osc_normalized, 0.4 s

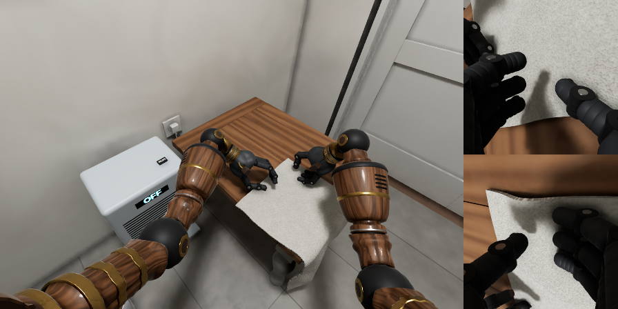R 674 -214 478, 32 36 -88, -59 -65 -48, 22, tips 0 -21 145, 23 19 146, 0 19 146, -23 19 146. L 614 -91 482, -19 -77 -60, -42 62 -67, 26, tips 0 22 145, 23 -21 146, 0 -21 146, -23 -21 146. Head 3 46. Camera 130 4 1104, 70 3 -72, 5 -100 0

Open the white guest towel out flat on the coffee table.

[0.276, 0.113, 0.001, 0.061, -0.057, -0.033, 0.62, 0.000, 0.000, 0.000, 0.000, 0.007, -0.003, 0.000, 0.000, 0.000, 0.000, 0.000, 0.000, 0.316, 0.127, -0.004, 0.231, -0.184, 0.258, 0.50, 0.000, 0.000, 0.000, 0.000, 0.000, 0.000, 0.000, 0.000, 0.000, 0.000, 0.000, 0.000, 0.000, 0.000]
